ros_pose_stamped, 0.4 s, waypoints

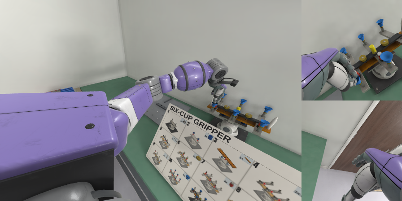R 378 -439 476, 0 0 -100, 98 -18 0, 96, tips 15 -12 123, 21 106 124, 4 106 125, -13 107 122. L 671 345 218, 3 0 -100, -98 -20 -3, 0, tips 15 -41 122, 23 -53 124, 6 -53 123, -10 -40 63. Base. Head 63 32. Camera 124 79 518, 39 76 -52, 89 -45 0
right_pose: {position: {x: 0.3783, y: -0.4386, z: 0.4756}, orientation: {x: 0.767, y: 0.642, z: 0.000, w: 0.001}}
right_gripper: {position: 0.0960}
right_thumb: {thumb_x: 0.0150, thumb_y: -0.0120, thumb_z: 0.1231}
right_index: {index_x: 0.0211, index_y: 0.1057, index_z: 0.1242}
right_middle: {middle_x: 0.0040, middle_y: 0.1062, middle_z: 0.1253}
right_ring: {ring_x: -0.0125, ring_y: 0.1067, ring_z: 0.1216}
left_pose: {position: {x: 0.6709, y: 0.3447, z: 0.2180}, orientation: {x: -0.774, y: 0.633, z: -0.011, w: 0.012}}
left_gripper: {position: 0.0000}
left_thumb: {thumb_x: 0.0151, thumb_y: -0.0411, thumb_z: 0.1222}
left_index: {index_x: 0.0230, index_y: -0.0533, index_z: 0.1237}
left_middle: {middle_x: 0.0061, middle_y: -0.0533, middle_z: 0.1233}
left_ring: {ring_x: -0.0099, ring_y: -0.0403, ring_z: 0.0629}
base: {forward: 0.0000, left: 0.0000, turn_left: 0.000}
head: {pan: 1.101, tilt: 0.550}

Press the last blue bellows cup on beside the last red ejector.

right_pose: {position: {x: 0.3803, y: -0.4379, z: 0.4754}, orientation: {x: 0.767, y: 0.642, z: -0.001, w: 0.000}}
right_thumb: {thumb_x: 0.0149, thumb_y: -0.0119, thumb_z: 0.1231}
left_pose: {position: {x: 0.6716, y: 0.3457, z: 0.2120}, orientation: {x: -0.773, y: 0.634, z: -0.008, w: 0.011}}
left_gripper: {position: 0.0193}
left_thumb: {thumb_x: 0.0152, thumb_y: -0.0259, thumb_z: 0.1247}
left_index: {index_x: 0.0242, index_y: -0.0649, index_z: 0.1254}
left_middle: {middle_x: 0.0061, middle_y: -0.0641, middle_z: 0.1250}
left_ring: {ring_x: -0.0099, ring_y: -0.0403, ring_z: 0.0665}
base: {forward: 0.0002, left: 0.0001, turn_left: 0.000}
head: {pan: 1.099, tilt: 0.550}
